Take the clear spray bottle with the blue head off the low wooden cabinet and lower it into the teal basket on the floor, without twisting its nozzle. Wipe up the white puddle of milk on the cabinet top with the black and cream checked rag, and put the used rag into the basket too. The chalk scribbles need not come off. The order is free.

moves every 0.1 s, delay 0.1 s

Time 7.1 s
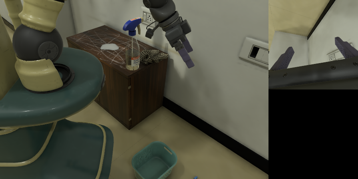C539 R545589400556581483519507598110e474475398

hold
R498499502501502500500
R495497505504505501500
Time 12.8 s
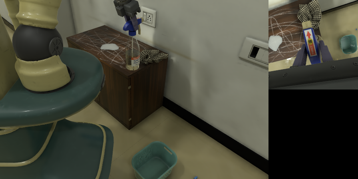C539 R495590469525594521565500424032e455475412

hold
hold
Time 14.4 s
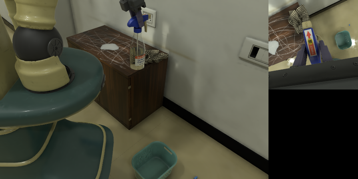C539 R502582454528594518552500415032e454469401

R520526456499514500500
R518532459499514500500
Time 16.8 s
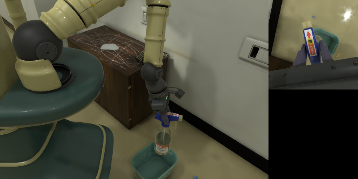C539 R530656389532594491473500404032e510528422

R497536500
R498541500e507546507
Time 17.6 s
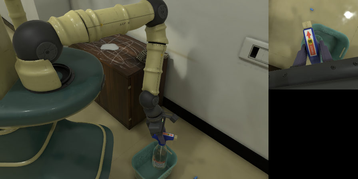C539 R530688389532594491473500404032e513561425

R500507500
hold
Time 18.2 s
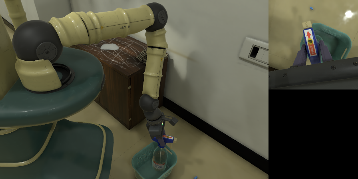C539 R530690389532594491473500404032e513563425

hold
hold
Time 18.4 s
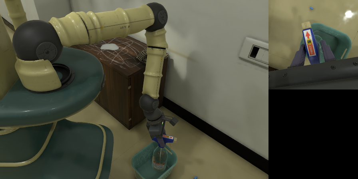C539 R530690389532594491473500404051e513563425

hold
hold
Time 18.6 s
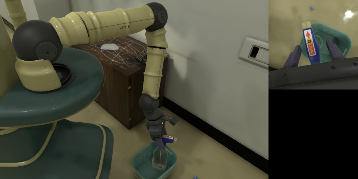C539 R530690389532594491473500404066e513563425

hold
R499488500
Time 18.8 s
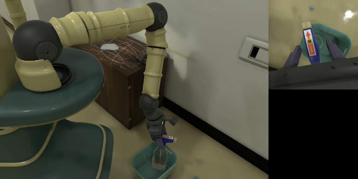C539 R530690389532594491473500404066e513563425

R499474500
R498461504500497500500
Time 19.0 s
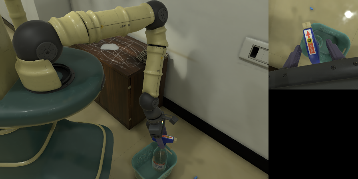C539 R529687389532594491473500404066e513561425

R495455508500494501500e491454507
R490452518499490501500
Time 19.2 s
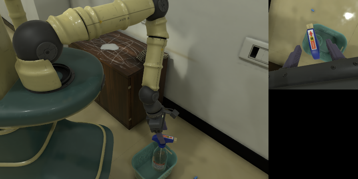C539 R529678390532594492476500403066e513553425

R487455527499486501500
R487460535499484501500
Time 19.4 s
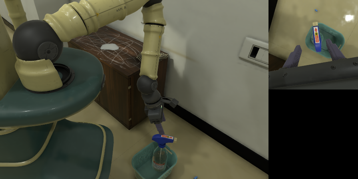C539 R526665396532595495488499401066e507538430

R488464540500484500500
R489467545501485500500
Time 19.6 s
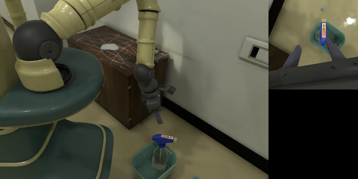C539 R523658405533595499500499400066e500529433

R490469546501485501500
R490470547501485501500
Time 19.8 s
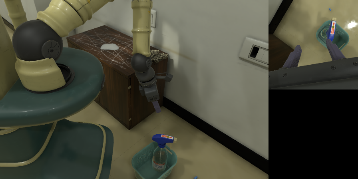C539 R521651415532595503511500401066e493521435

R490470548502484500500
R490470547502484500500
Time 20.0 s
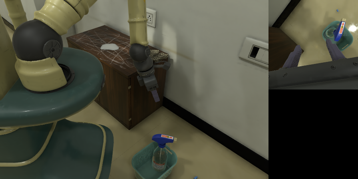C539 R518644425531595508522501403066e487513436

R490469547501484500500e470470499
R489469547501484499500e472472497
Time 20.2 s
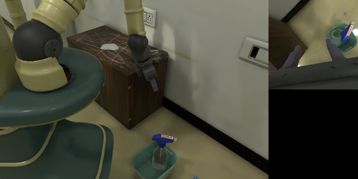C539 R517640432530595511531502405066e484510435

R489470547501484499513e477474493
R491472547501485500500
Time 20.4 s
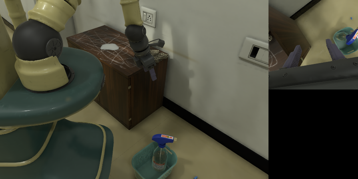C539 R514633442530594516542502409068e477503435

R491474549501485499500
R493478551501484499500
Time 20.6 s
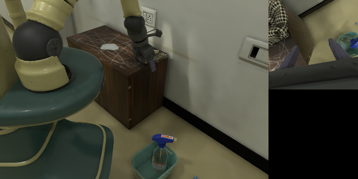C539 R512627453528594519552502415079e474498433

R494481553501484499500
R497487552500486498500
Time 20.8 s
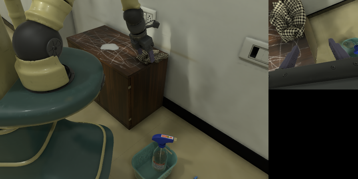C539 R511622464526594523562502422079e472496431

R498493552500487498500
R502501545500489498500
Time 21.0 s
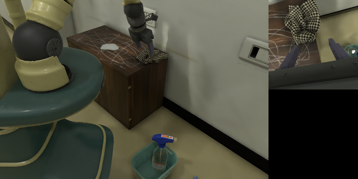C539 R510620475525593526570501429079e471496431

R506505533500493499500
R504505518
